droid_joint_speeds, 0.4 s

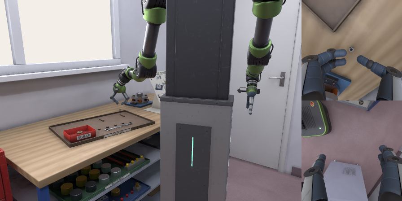R joints 0 39 37 0 -116 0, 600 -220 45, 0 0 -100, 100 0 0, 126, tips 0 -75 146, 12 74 147, -12 74 147. L joints 42 21 66 -36 -68 -113, 451 630 43, 0 0 -100, -18 98 0, 22, tips 0 20 129, 12 -19 131, -12 -19 131. Torso joints 816. Base. Camera -929 -129 436, 91 35 -23, 35 -94 -1

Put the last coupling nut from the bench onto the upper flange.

[0.00, 0.00, 0.00, 0.00, 0.00, 0.00, 0.00, 0.000, 0.000, 0.000, 0.000, 0.000, 0.000, 0.000, 0.000, 0.000, -0.01, 0.04, -0.16, -0.06, 0.02, 0.17, 0.82, 0.000, 0.000, 0.000, 0.000, 0.000, 0.000, 0.000, 0.000, 0.000, 0.000, 0.000, 0.000, 0.000]
